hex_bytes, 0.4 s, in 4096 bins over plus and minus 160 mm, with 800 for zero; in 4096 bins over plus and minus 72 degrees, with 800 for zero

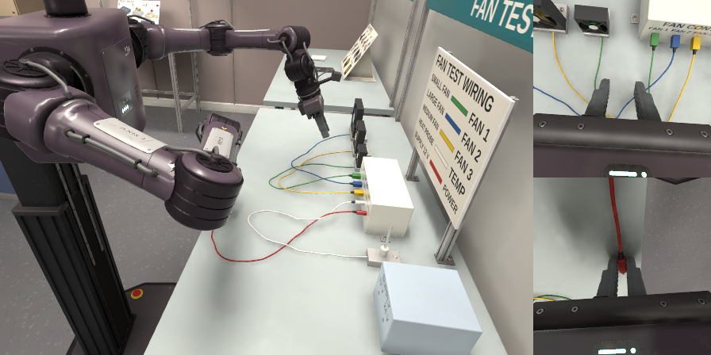R -110 571 773, 5 92 39, -99 -1 15, 11. L 189 430 928, 44 89 -7, -15 0 -99, 32. Base. Camera 587, 1 55 84, 100 -2 0

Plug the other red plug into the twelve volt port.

7B27F0721800800800FEE800800800800800800B5D800800800
